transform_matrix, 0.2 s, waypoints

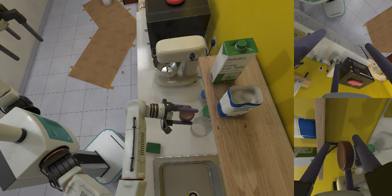R 643 -511 1338, 63 -73 -28, -75 -46 -48, 71. L 370 136 1604, 0 0 -100, 0 100 0, 116. Camera 422 -564 2013, 20 35 -91, 67 -73 -13
right matrix: -0.224 -0.747 0.626 0.643 -0.511 -0.456 -0.728 -0.511 0.830 -0.483 -0.279 1.338; gripper: 0.071
left matrix: -1.000 0.002 0.000 0.370 0.002 1.000 0.000 0.136 0.000 0.000 -1.000 1.604; gripper: 0.116

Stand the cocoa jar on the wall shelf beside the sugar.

right matrix: -0.194 -0.716 0.671 0.627 -0.519 -0.505 -0.689 -0.548 0.832 -0.482 -0.274 1.431; gripper: 0.066
left matrix: -1.000 0.002 0.002 0.370 0.002 1.000 0.000 0.136 -0.002 0.000 -1.000 1.604
